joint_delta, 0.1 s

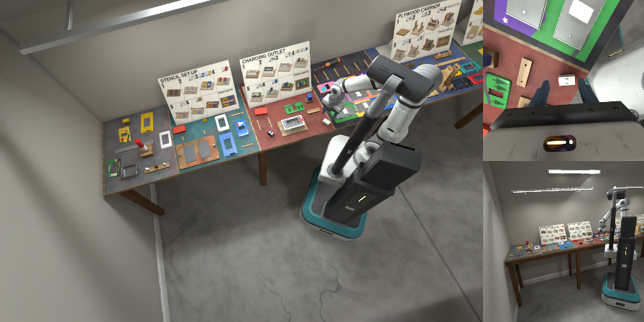R joints -62 0 137 0 42 84, 209 280 65, 1 1 -100, -38 -93 -1, 56. Torso joints 372. Base. Camera -715 314 1226, 36 25 -90, 40 -91 -9

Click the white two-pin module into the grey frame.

R475513527499463523500 B500500500
